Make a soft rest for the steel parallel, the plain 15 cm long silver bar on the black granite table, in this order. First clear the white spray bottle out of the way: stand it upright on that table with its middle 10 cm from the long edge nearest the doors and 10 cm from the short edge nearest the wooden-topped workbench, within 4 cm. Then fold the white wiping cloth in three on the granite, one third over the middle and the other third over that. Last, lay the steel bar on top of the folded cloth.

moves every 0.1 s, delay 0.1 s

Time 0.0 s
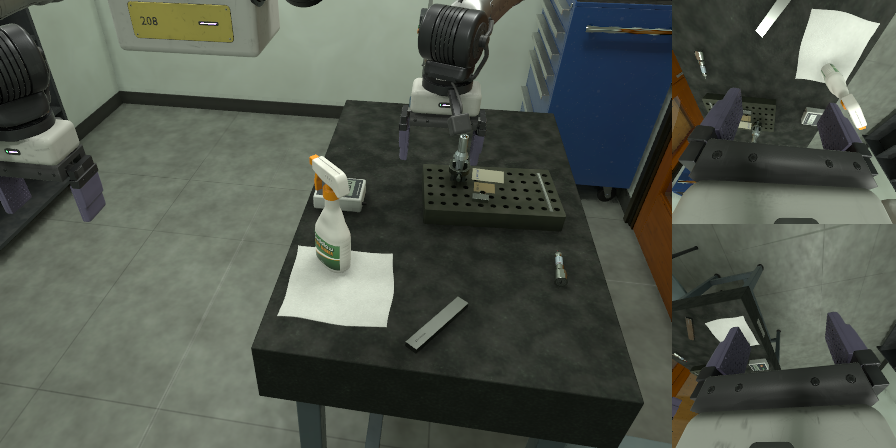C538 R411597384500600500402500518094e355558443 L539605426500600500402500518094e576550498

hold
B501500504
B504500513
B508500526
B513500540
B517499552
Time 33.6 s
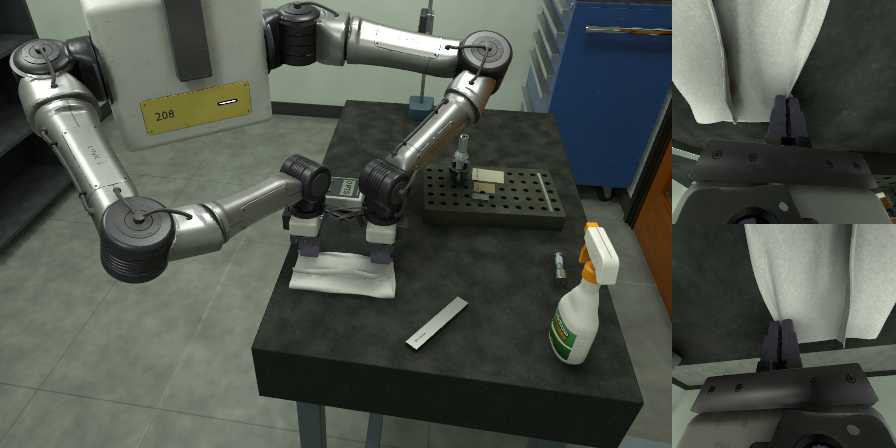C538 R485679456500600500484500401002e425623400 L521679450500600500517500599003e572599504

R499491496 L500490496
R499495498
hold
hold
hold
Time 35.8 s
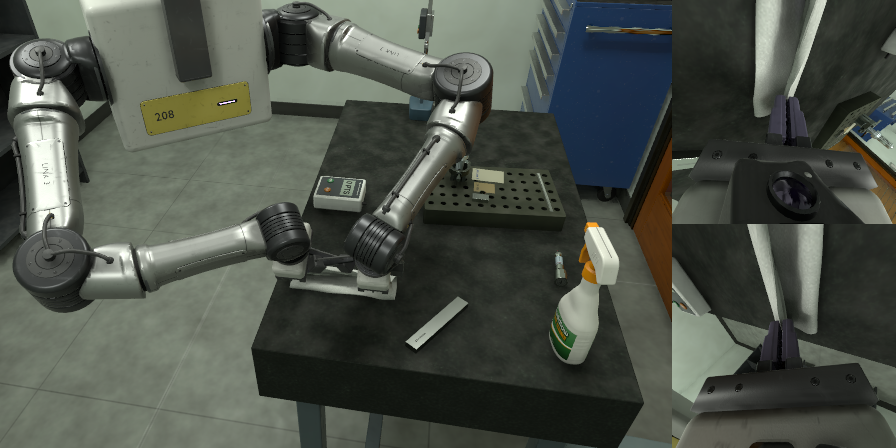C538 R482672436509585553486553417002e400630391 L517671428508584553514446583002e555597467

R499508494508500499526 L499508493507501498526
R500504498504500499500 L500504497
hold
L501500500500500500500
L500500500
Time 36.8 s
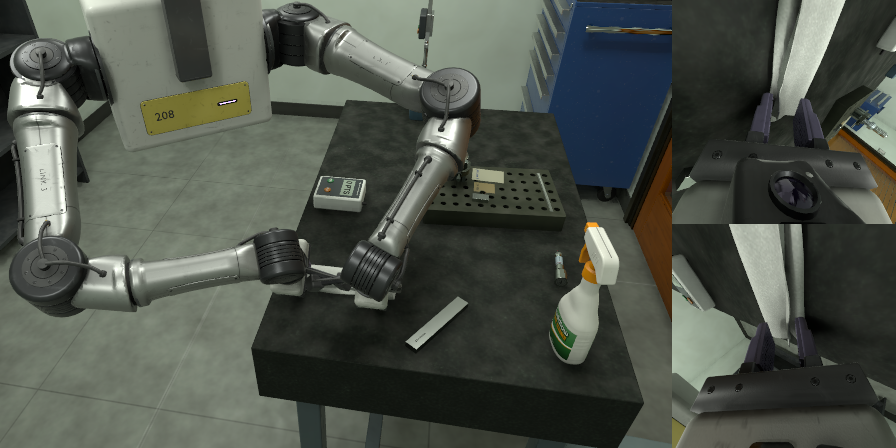C538 R481674434510579560487561422028e396633392 L517674425510579560514439578028e549600460

R498480484491500502500 L498480485491500501500
R498482485491500501500 L498482486491500501500
R498489491493500501500 L498489491493500501500
R499496497 L499495496
hold
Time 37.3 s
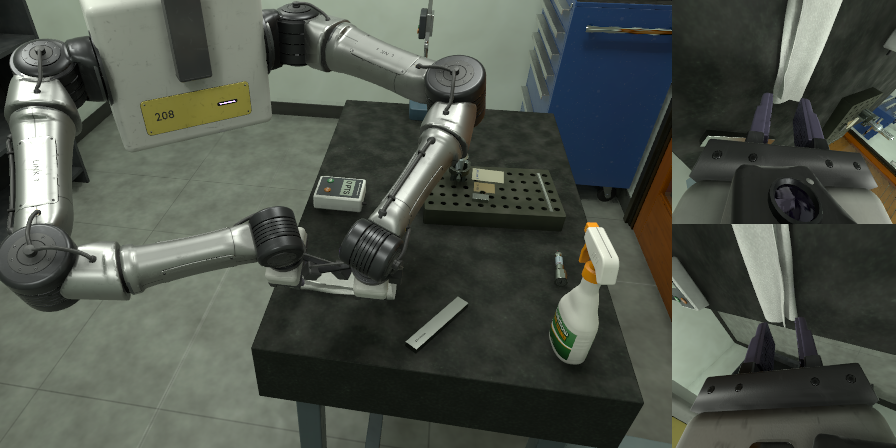C538 R480666428508587549485550415028e396626388 L516666419509587549515450585028e551596461

hold
hold
R492491503496500501540 L506499498496493499520
R483482506491500501540 L513498496493487498500e509494510
R476472508486500502540 L518498495492484498500
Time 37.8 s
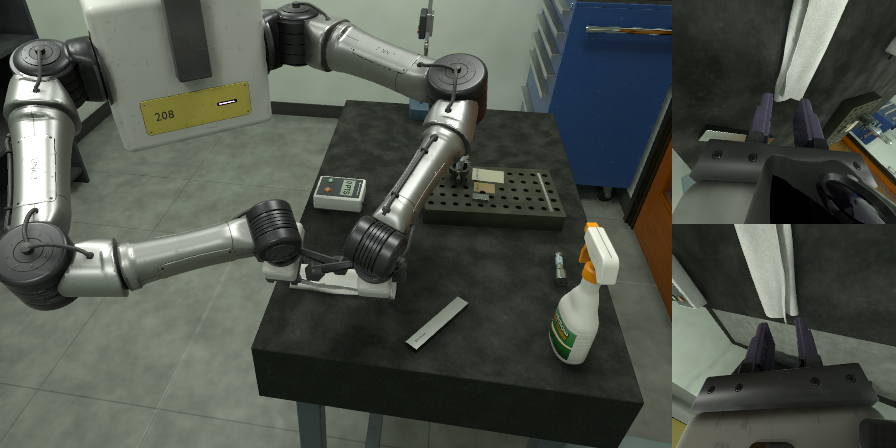C538 R477663429508590544485544412029e395622386 L518666418506589546506454589028e553594464

R470467509484500503540 L517499494491484497500
R467464510483500503540 L517499494491484497500
R467464511482500503533 L516499494491484497500
R468464511482500504500 L518500493491484497500
R470465510484500504500 L518500494491485497500
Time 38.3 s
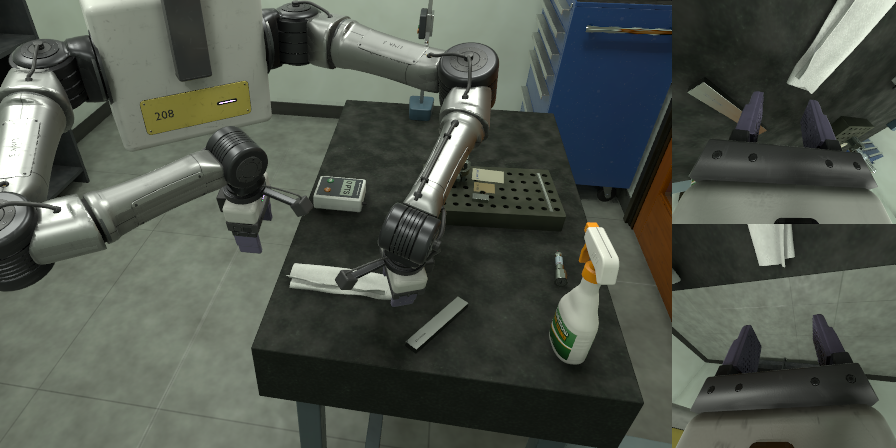C538 R462646434504599516483517403069e392608382 L527665415499595533479468592048e557593470

R477473508488499503500 L518501494491485497500
R485482506492499502500 L518501494490484497500
R493491503496500501500 L518502494491484497500e508496514
L518502494491484497500
L518503493491484497500
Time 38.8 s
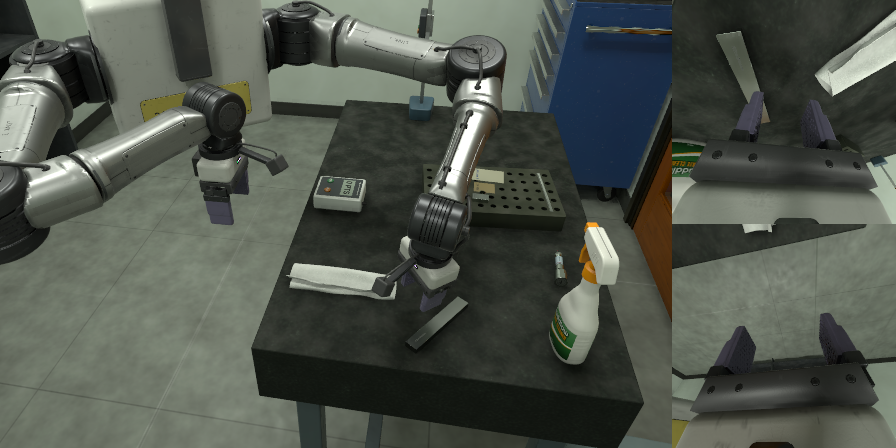C538 R453636437500600500483500401080e394596380 L537666412498599514449487585048e563593478

R500500500 L518504493491485498500
L516504494492486498500
L514503495493487498500
L508502497495492498500
hold
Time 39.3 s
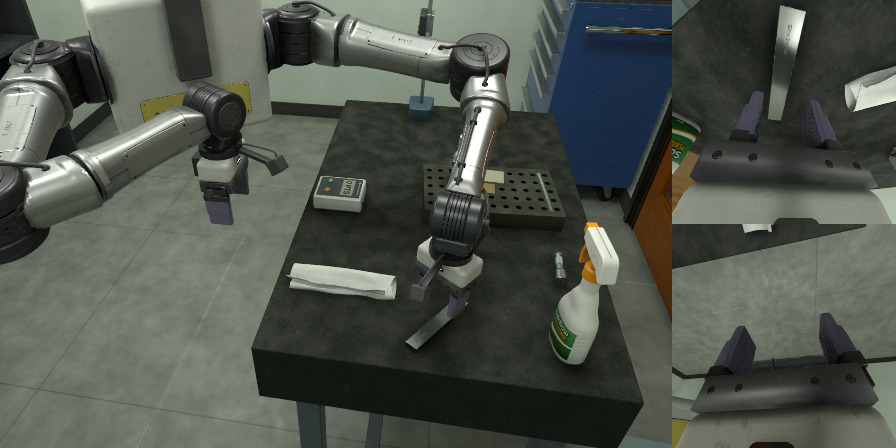C538 R453636437500600500483500401080e394596380 L545668409499600501431499572048e565594482

L500500500
hold
L500501499
L497507496500501500500
L495514493500501500496
L495520493500501500500
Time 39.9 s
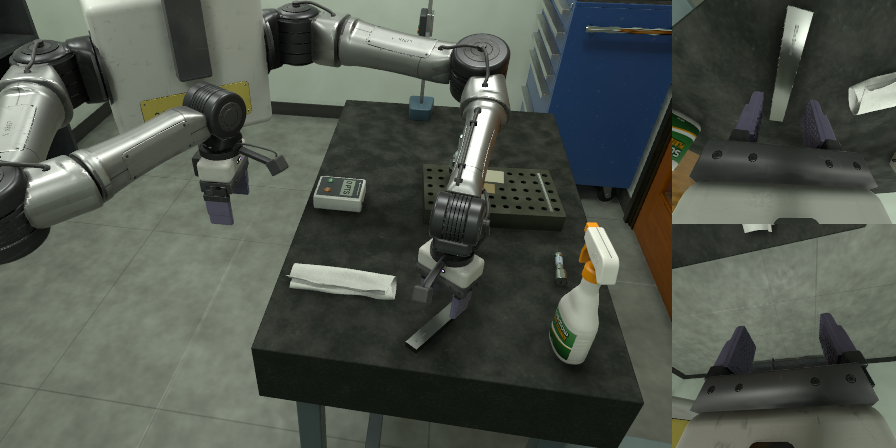C538 R453636437500600500483500401080e394596380 L545669408500600500430500572048e565594482

L496522494
L497519497
L499514499e497504495
L500508500
R500500500
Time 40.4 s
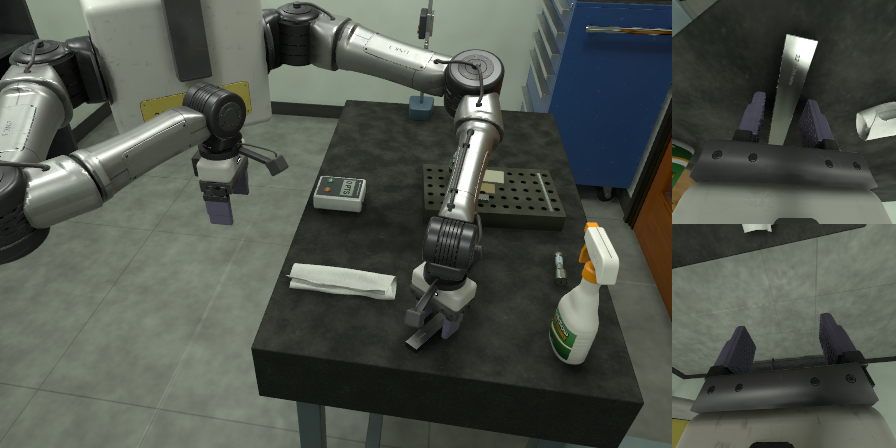C538 R453636437500600500483500401080e394596380 L543679406500600500431500572044e562600478

hold
L500500501500500500497
L500500501500500500460
L500500500500500500460
L500500500500500500460
hold
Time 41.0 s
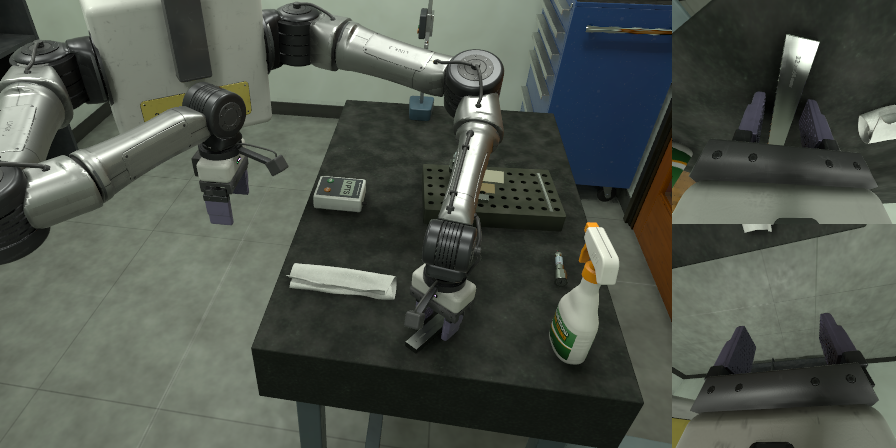C538 R453636437500600500483500401080e394596380 L543679406500600500431500572043e562600478

L500500500500500500462
hold
hold
hold
L500498500
L500493500
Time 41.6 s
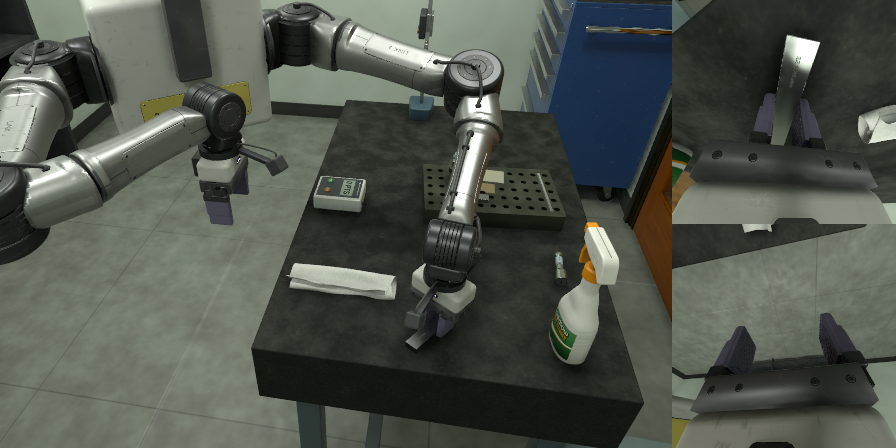C538 R453636437500600500483500401080e394596380 L543679406500600500431500572024e562600478

L499486500500501500500
L497483501500505500500
L495483503500508500500
L494487504500509500500
L495491504500508500500
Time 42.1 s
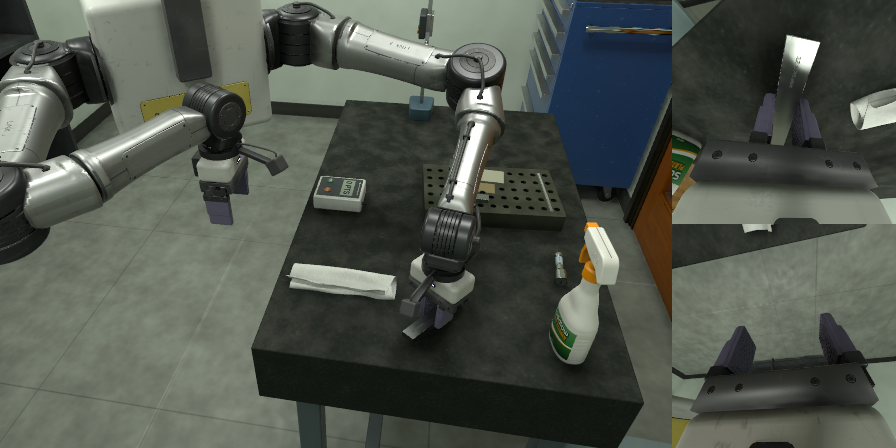C538 R453636437500600500483500401080e394596380 L541673407500600500436500577024e563597479

L497495502500505500500
hold
hold
L490499506500506500500
L480498514500513500500
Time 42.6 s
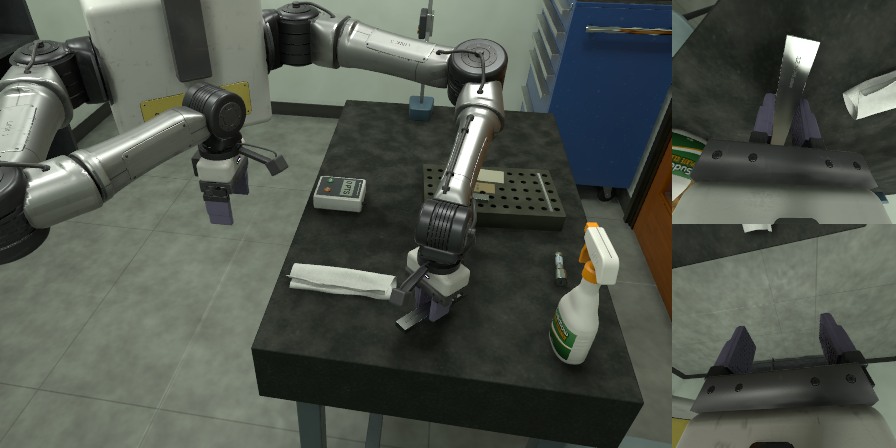C538 R453636437500600500483500401080e394596380 L540671408500600500443500582024e564595481

L474498519500516500500
L472499520501517500500e502496504
L471499520501518500500e501496502
L470498520500519501500e500496500
L471499520500519501500
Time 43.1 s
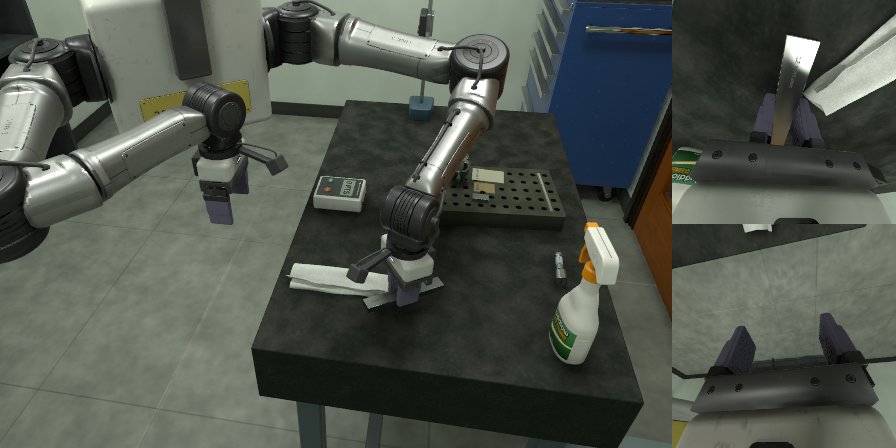C538 R453636437500600500483500401080e394596380 L525671418500600500471500596024e565594483

L471498521500518500500
L471498520500518500500
L471498520500519500500
L471499521501519500500
L472500520501517500500
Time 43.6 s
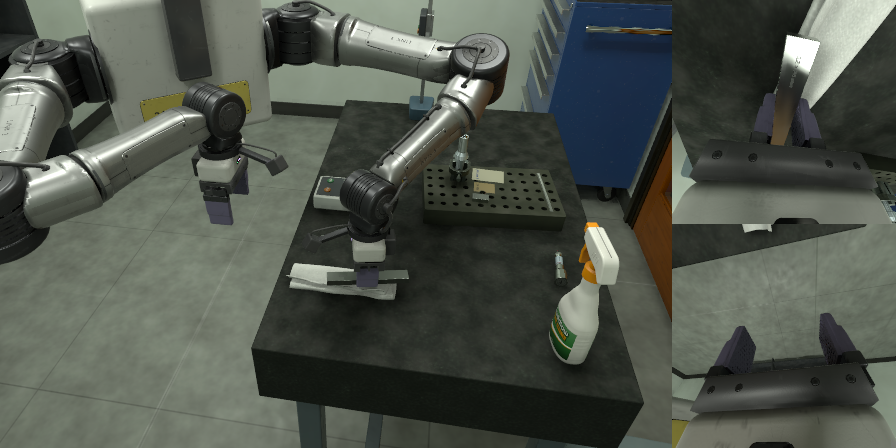C538 R453636437500600500483500401080e394596380 L511670428500600500502500600024e565594482

L481509513500512500500e496503492
L490517506500506500500
L497518502
L499513501
L500506500
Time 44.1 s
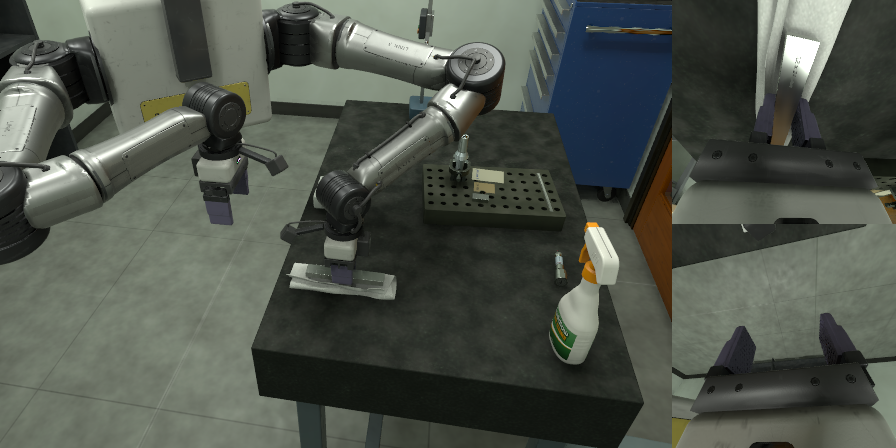C538 R453636437500600500483500401080e394596380 L502677434500600500520500598024e562598478

L500502500
hold
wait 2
L501500500500500500511
hold
L500500500
